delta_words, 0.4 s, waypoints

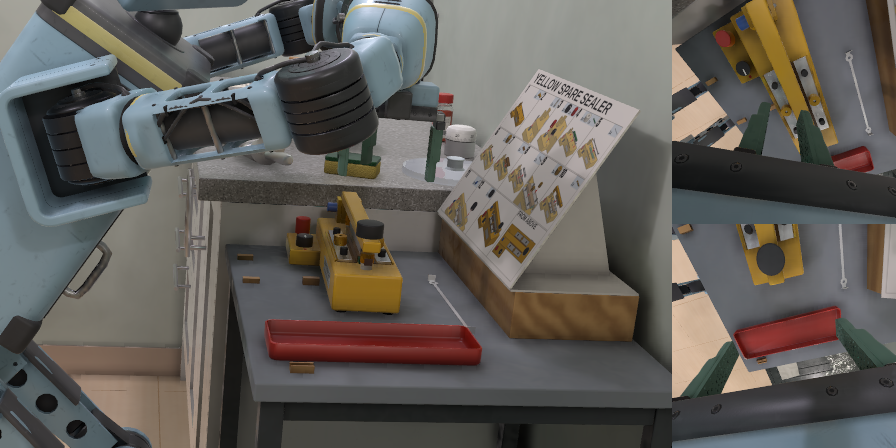R 96 310 1496, -1 100 -1, 99 1 11, 110. L 59 337 1728, 0 100 0, 86 0 -52, 31. Base. Camera 536, 2 25 97, 100 -9 0

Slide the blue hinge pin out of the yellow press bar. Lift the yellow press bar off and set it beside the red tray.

R left 4 down 3 away 50 tipaway 0 close 60 L left 13 down 22 away 44 ccw 50 close 1
